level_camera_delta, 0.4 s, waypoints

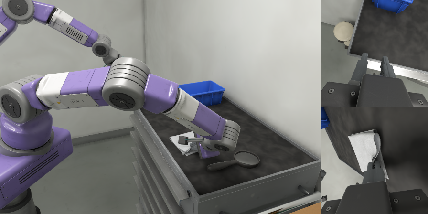R 115 521 763, -24 64 73, 21 77 -61, 3. L -114 413 1082, 52 82 24, 42 0 -91, 30. Camera 547, 0 44 90, 100 1 0

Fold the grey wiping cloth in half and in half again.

R500500500500500500511 L500501500500500500500
